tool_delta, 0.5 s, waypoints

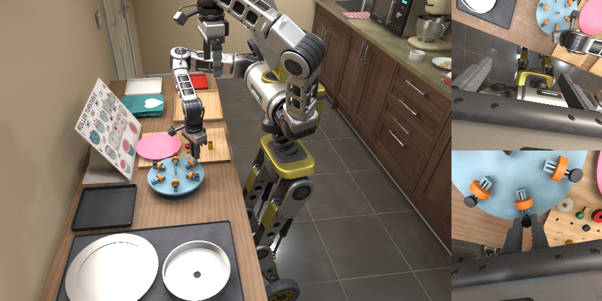R -119 818 1053, 0 100 0, -60 0 80, 15. L -38 373 895, 0 100 0, -27 0 96, 110. Base. Camera 921, 0 60 80, 100 0 0

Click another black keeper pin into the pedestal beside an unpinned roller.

R499500507500500500485 L500500500 B500500500
